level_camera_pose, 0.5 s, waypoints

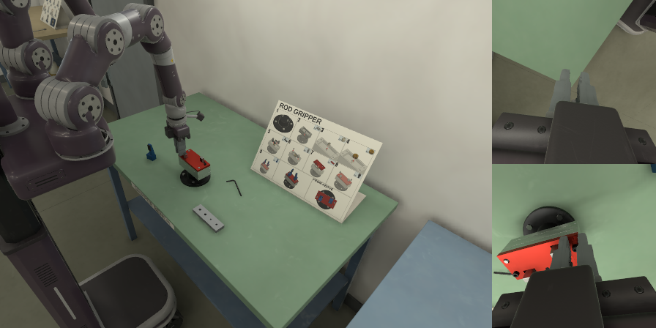R -230 695 958, 0 100 0, -59 0 81, 13. L -544 522 1169, 1 100 -1, -45 -1 -89, 13. Base. Camera 1602, 2 62 79, 100 -3 0
R443674489500600500441500581013 L364631542501600499455499411013 B500500500

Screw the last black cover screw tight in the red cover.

R442674491500600499532501595000
